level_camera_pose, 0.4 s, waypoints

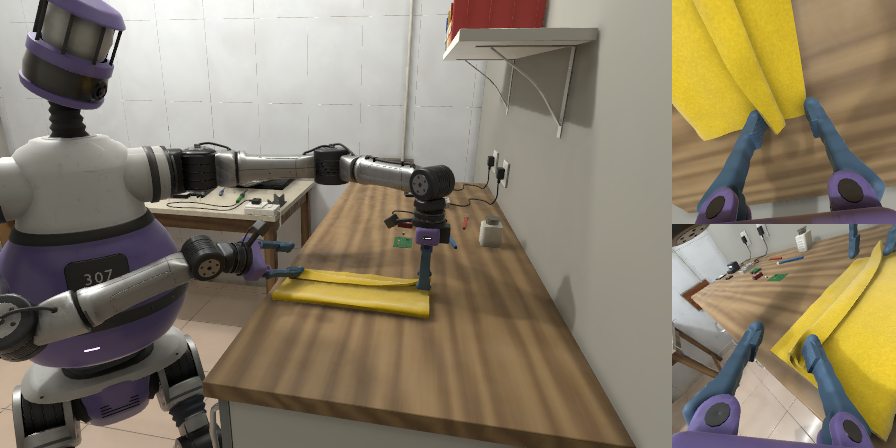R -98 386 888, 75 27 61, 37 58 -72, 49. L 196 408 849, 0 100 0, 23 0 97, 50. Camera 1340, 0 32 95, 100 -1 0
R476597472575527561537558428049 L549602462500600500523500597050

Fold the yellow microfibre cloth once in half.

R472589473575527561537558428046 L548593467500600500522500597046
